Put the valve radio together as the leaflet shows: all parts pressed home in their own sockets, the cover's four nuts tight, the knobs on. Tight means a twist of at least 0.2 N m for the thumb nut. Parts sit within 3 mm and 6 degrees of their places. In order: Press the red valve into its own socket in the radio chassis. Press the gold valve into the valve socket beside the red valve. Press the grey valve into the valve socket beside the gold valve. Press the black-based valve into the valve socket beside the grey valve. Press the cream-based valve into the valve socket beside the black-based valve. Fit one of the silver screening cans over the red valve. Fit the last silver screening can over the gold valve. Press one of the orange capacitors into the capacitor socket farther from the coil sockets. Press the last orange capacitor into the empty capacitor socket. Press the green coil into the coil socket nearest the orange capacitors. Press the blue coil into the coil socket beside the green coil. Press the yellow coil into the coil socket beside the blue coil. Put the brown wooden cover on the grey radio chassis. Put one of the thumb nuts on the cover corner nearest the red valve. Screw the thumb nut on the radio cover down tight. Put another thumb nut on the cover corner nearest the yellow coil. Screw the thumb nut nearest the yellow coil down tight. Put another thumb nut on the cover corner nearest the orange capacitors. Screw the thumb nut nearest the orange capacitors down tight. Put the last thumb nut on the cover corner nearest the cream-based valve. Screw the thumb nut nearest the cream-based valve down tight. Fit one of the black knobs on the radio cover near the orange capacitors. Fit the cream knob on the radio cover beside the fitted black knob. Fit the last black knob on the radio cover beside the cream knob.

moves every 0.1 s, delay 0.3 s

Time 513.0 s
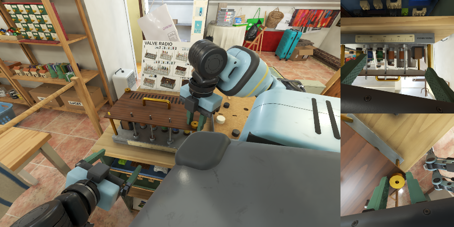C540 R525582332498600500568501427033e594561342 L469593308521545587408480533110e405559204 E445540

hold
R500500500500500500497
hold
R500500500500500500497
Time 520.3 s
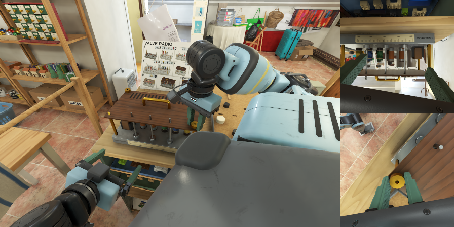C540 R525582332501600500432500573027e596556342 L469593308521545587408480533110e405559204 E445540

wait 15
R500500500500500500514
hold
hold
hold
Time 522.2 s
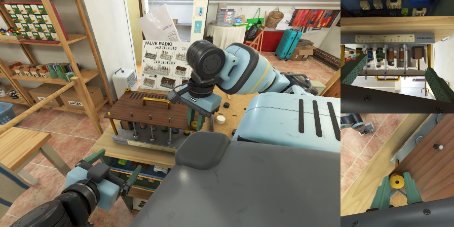C540 R525582332501600500432500573025e596556342 L469593308521545587408480533110e405559204 E445540

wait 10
R500500500500493500500
R500500500500481500500
R500500500500472500500
R500500500500469500500
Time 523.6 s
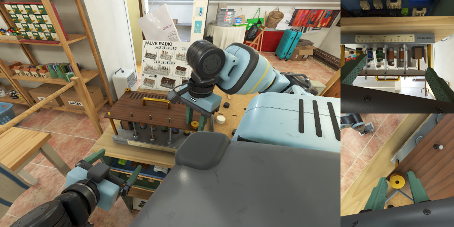C540 R525582332501600500431500572039e596556342 L469593308521545587408480533110e405559204 E445540

R500500500500469500500
R500500500500469500500
R500500500499469500500
R500500500499469500500
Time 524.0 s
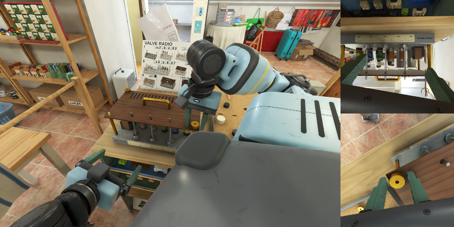C540 R525582332501600501408500539039e596556342 L469593308521545587408480533110e405559204 E445540

R500500500500469500500
R500500500500468500500
R500500500500468500500
R500500500500469500500
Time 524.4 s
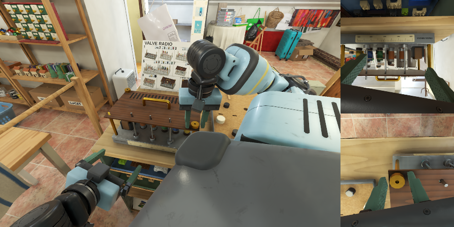C540 R525582332500600500400500494039e595557342 L469593308521545587408480533110e405559204 E445540

R500500500500469500500
R500500500500469500500
R500500500500469500500
R500500500500469500500
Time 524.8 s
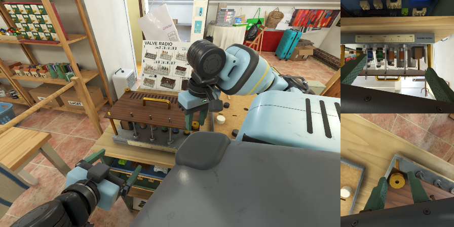C540 R525582332500600500414500449039e595558342 L469593308521545587408480533110e405559204 E445540

R500500500500469500500
R500500500500469500500
R500500500500469500500
R500500500500469500500
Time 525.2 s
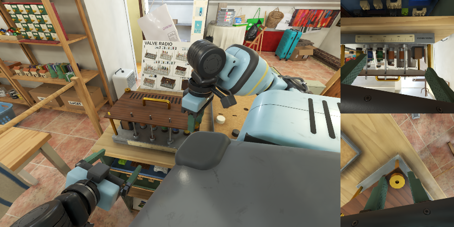C540 R525582332500600500446500416039e595559342 L469593308521545587408480533110e405559204 E445540

R500500500500469500500
R500500500500469500500
R500501500500469500500
R500500500500469500500
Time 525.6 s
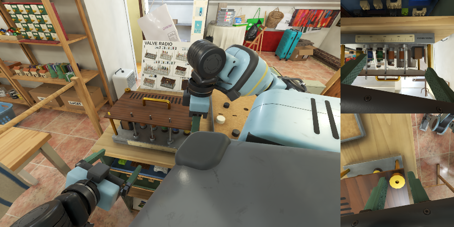C540 R525582332500600500489500401039e595559342 L469593308521545587408480533110e405559204 E445540

R500500500500469500500
R500500500500469500500
R500500500500469500500
R500500500500476500500
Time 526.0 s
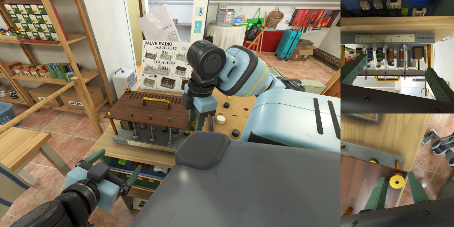C540 R525582332500600500535500406039e594560342 L469593308521545587408480533110e405559204 E445540

R500500500500488500500
hold
hold
hold
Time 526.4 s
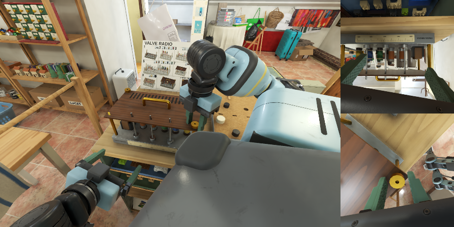C540 R525582332500600500568500426039e594561343 L469593308521545587408480533110e405559204 E445540

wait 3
R501500500500500500497
hold
R500500500500500500497
hold
R500500500500500500497
